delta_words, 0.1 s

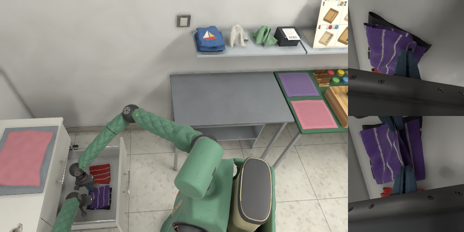R -504 1692 657, 30 91 -27, -95 27 -16, 2. L -488 1694 567, 24 95 21, -95 28 -16, 2. Base. Camera 2120, 2 79 61, 100 -3 0

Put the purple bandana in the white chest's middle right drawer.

R left 6 down 8 tipaway 0 close 1 L left 5 down 7 tipaway 0 close 2 B500500500
